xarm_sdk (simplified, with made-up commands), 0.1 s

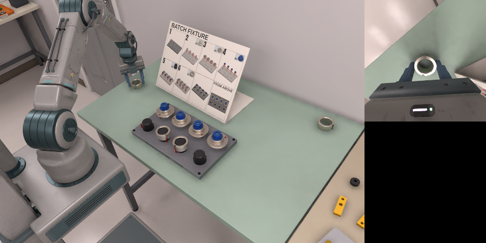R 556 318 24, -1 0 -100, 87 -50 -1, 55. Base. Camera -78 -729 850, 47 56 -68, 68 -72 -12
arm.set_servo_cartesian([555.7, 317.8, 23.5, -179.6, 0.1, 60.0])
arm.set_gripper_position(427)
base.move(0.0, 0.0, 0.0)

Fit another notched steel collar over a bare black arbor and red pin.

arm.set_servo_cartesian([555.9, 317.9, 24.4, -179.6, 0.1, 60.0])
arm.set_gripper_position(350)
